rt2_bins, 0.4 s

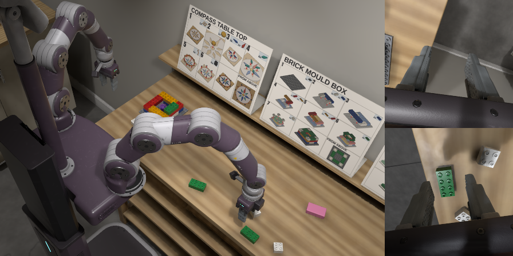R 323 -508 106, 0 1 -100, 100 4 0, 45. L 394 320 132, 0 0 -100, -19 98 0, 48. Base. Camera -408 -893 1448, 49 44 -75, 68 -73 2

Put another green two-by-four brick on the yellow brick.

0 118 103 99 126 128 117 132 128 128 128 128 128 128 123 128 128 128
